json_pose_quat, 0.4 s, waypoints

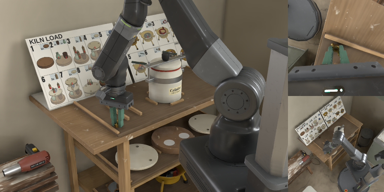R 403 267 852, 0 0 -100, 69 73 0, 17. Base. Camera -675 499 1473, 86 -27 -43, -30 -95 -1
{"arm": {"position": [0.403, 0.267, 0.852], "rotation": [0.002, -0.370, -0.929, 0.002], "gripper": 0.017}, "base": [0.000, 0.000, 0.000]}

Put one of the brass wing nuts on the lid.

{"arm": {"position": [0.479, 0.191, 0.968], "rotation": [0.000, -0.370, -0.929, 0.001], "gripper": 0.000}}
